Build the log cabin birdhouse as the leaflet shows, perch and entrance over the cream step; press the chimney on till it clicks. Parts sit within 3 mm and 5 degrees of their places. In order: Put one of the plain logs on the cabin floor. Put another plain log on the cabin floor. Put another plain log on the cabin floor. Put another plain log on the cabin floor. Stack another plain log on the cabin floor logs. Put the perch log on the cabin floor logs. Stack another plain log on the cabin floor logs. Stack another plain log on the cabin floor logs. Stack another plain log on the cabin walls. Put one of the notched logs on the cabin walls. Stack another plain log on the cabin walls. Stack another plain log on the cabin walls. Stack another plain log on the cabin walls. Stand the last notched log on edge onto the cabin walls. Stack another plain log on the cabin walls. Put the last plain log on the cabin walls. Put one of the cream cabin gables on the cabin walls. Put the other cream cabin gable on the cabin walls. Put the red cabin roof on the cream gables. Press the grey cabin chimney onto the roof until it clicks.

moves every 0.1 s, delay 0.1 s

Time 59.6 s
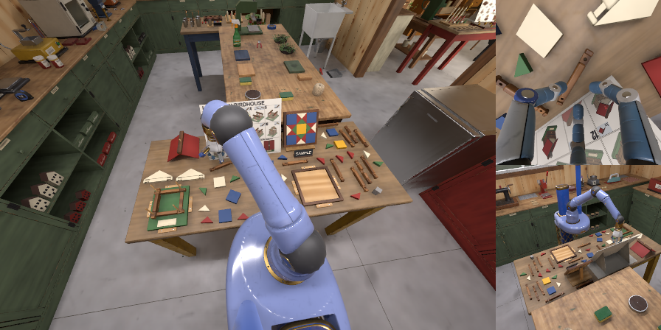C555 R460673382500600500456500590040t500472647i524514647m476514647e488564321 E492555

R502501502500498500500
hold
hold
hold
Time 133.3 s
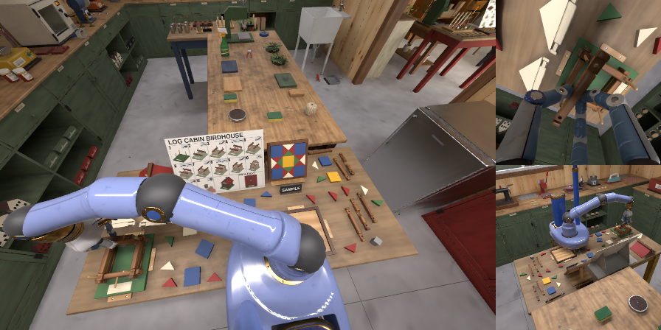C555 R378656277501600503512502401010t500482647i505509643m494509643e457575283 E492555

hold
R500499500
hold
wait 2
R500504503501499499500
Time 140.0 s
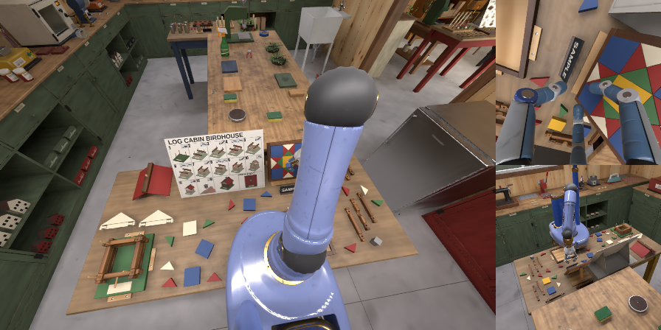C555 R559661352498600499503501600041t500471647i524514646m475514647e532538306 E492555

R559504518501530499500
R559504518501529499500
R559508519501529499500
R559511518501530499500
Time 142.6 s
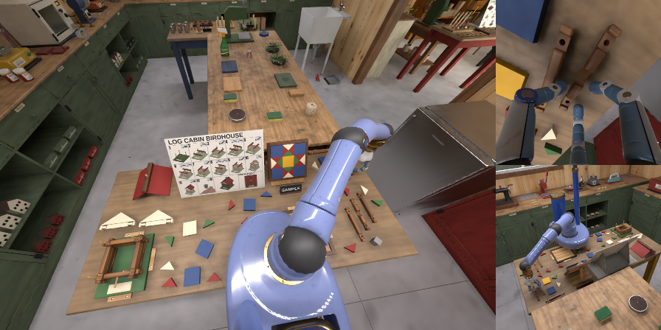C555 R638686377500600500599500514041t500471647i524514646m475514647e574593336 E492555

hold
hold
Rt500504500i499499501m503498500
Rt500509500i494496501m508496500
Rt500513500i490494501m511494500
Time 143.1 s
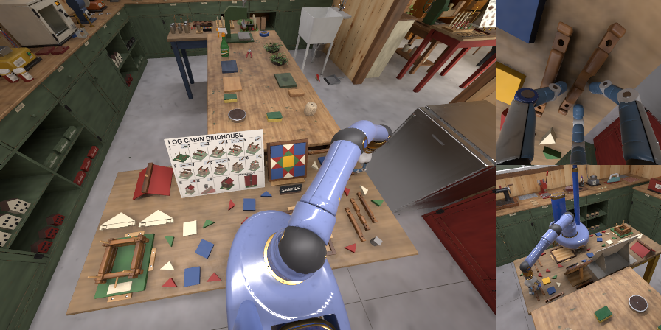C555 R638687377500600500599500514039t500472647i524514646m476514647e575594336 E492555

Rt500504498i496497498m505497498
Rt500513494i484490491m516490491
Rt500522488i474485482m526485482
R499497500t500529482i468480474m530482476
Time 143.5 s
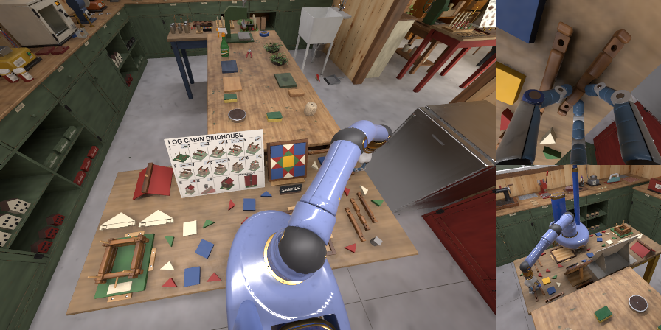C555 R638687377500600500599500514020t500481646i515510645m486509645e575594336 E492555

R497484499t500530481i477481480m521481481
R492469497500498500500t500525486i482485485m518484485
R479460494500495500500t500521489i485487489m514486489
R465458490500492500500t500523488i484486487m516485487
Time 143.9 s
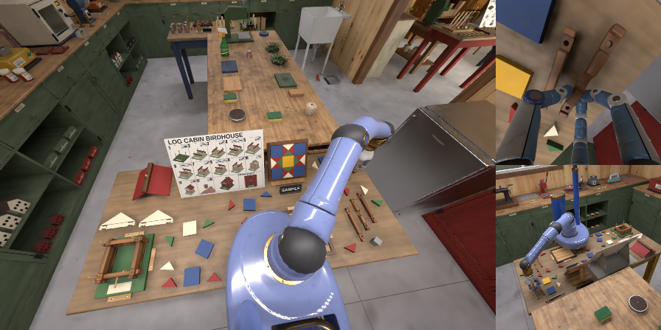C555 R637681376500600500599500515009t500483646i506508642m495509641e572588336 E492555

R457457488500489501500t500525485i480484483m519483483e460449493
R455457486499488501500t500528483i478482480m521482480
R455458486499489501500t500529482i477482478m522481478
R455458487499489501500i477482479m522481479
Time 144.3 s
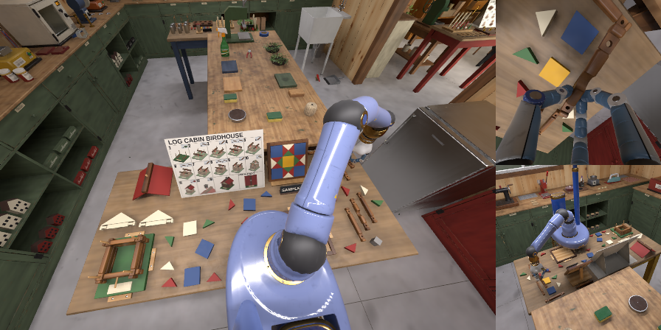C555 R620662371501600501595499530009t500483646i506508642m496509642e556566332 E492555

R456458487498489501500
R454461487498489501500t500528483i478482480
R450471485498487501500m521482480
R445482484499486501500
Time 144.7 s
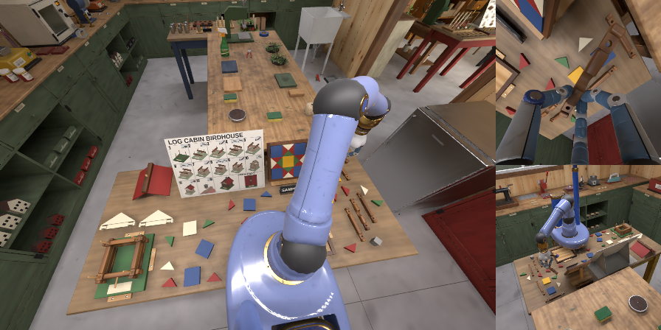C555 R600645366500600501589499545009t500483646i506509642m496509642e541548320 E492555

R441492483499486501500t500527483
R440499483498485501500
R440502483498485501500
R440503483499485501500
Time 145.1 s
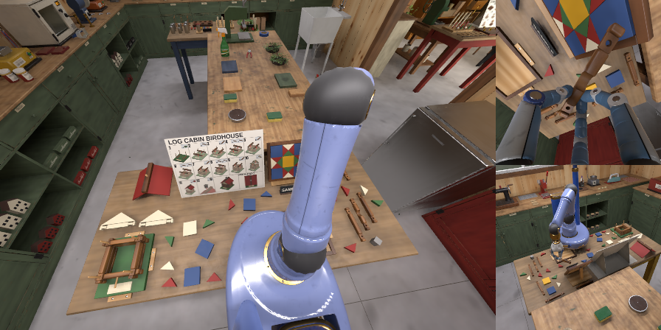C555 R576640358500600500577500563009t500483646i506509642m496509642e531537304 E492555

R439504483499485501500
R440504483499485500500t500528483
R440504483499485500500
R440504482499485501500
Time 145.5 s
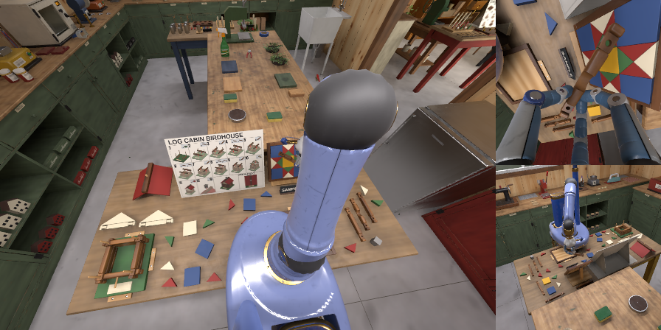C555 R550642351500600500561500579009t500483646i506509642m496509642e527531290 E492555

R440504483499485502500
R440504483499485501500
R440504483500485501500t500527483
R440504482500485501500
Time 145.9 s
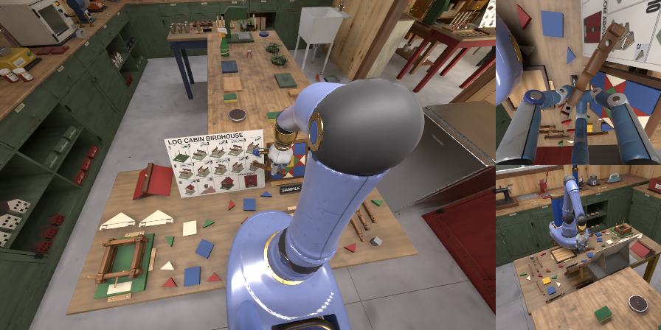C555 R524644343500600499541501591009t500483646i506509642m496509642e526529281 E492555

R440504482499485501500
R440504483499485502500
R440504482499485502500
R440504481499485501500
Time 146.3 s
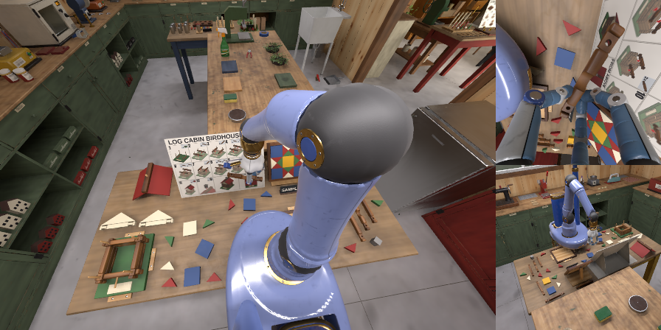C555 R501646336501600499522501597009t500483645i506509642m496509642e522529280 E492555

R439504480499485501500
R440504479499487501500e474506502
R441505477499488501500
R441505475500490501500
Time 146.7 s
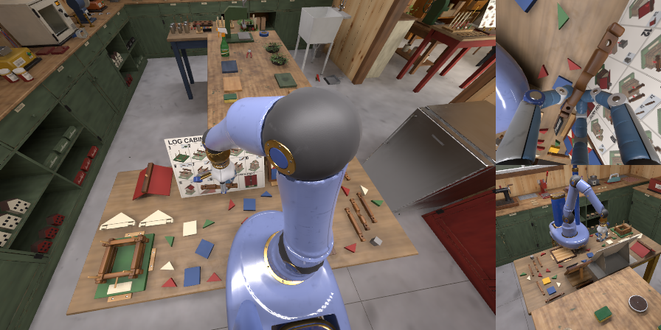C555 R473648326501600498498502600009t500483645i506509642m496509642e512531281 E492555

R444504472500493502500
R446504468499496502500
R448504466
R449505464
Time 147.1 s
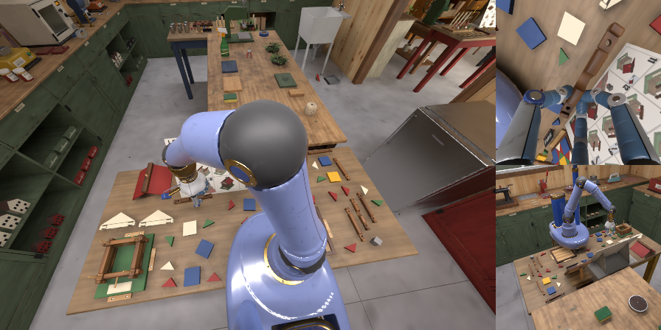C555 R449650314501600498487502599009t500483645i506509642m496509642e500535281 E492555

R450505461500500501500
R452505459
R454504458
R455504457
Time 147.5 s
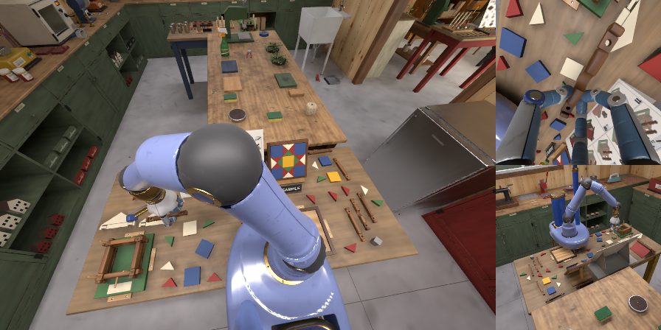C555 R427652298501600498486502599009t500483645i506509642m496509642e488540277 E492555

R455504456e472518482
R455505456
R455505456
R456505458
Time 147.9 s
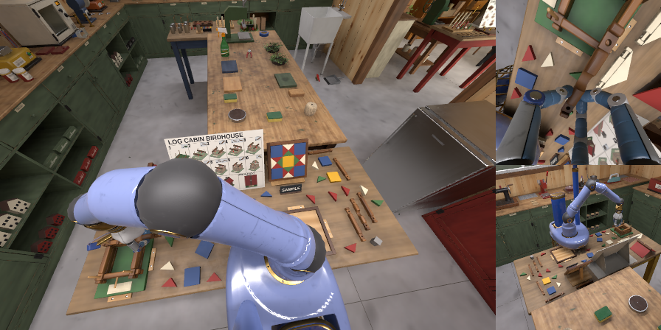C555 R408653279501600498486502599009t500483645i506509642m496509642e476548270 E492555

R460505460
R466505465
R476504477
R486503488
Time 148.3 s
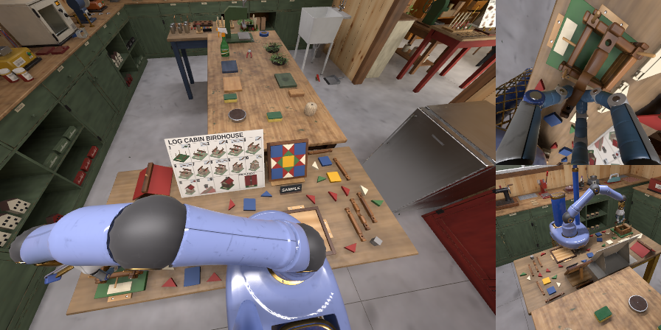C555 R391656262501600498486502599009t500483645i506509642m496509642e465560262 E492555

R494501495t500526485i480483482m519483482
R498500498t500520490i486487489m513486489
hold
hold
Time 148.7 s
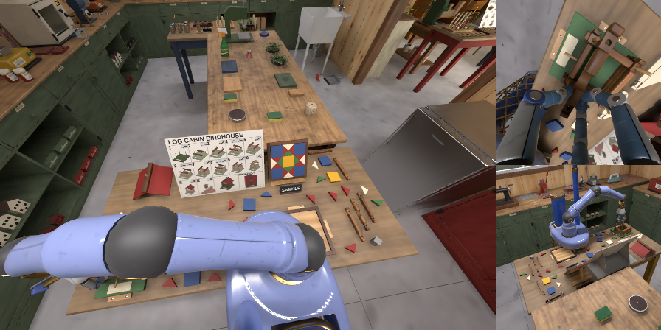C555 R387656258501600498486502599009t500483646i506509642m496509642e462563261 E492555

hold
Ri487487489m512487489
Rt500520490i487488490m512487490
Rt500519490
R500500500i488488490m511487490
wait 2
R501504497500501501500i488488491m511487491
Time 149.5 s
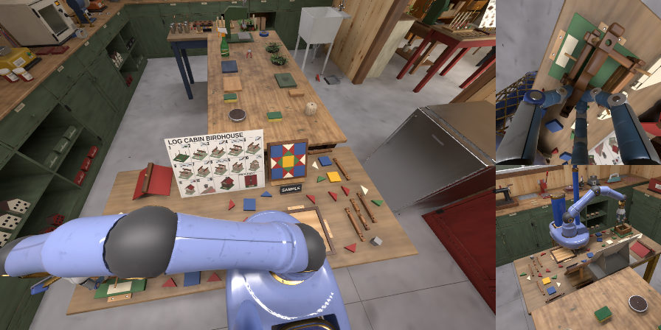C555 R387656258500600498487502599010t500482646i506509642m496509642e462563261 E492555

R501508494499502501500
R501510493499502501500
R501510494500502501500
R501509497
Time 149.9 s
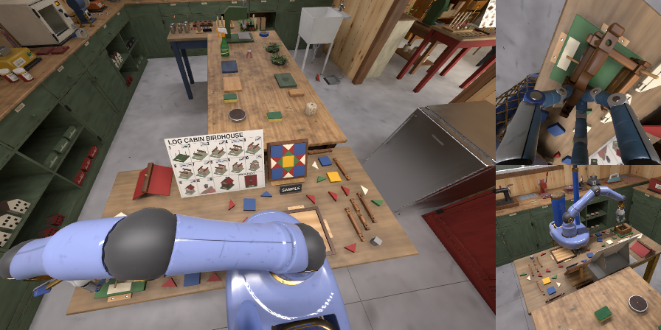C555 R387659257500600497488503599010t500482646i506509642m495509642e462564260 E492555

R500508499m511488491
R500508500t500518491
R500508500
R500505500
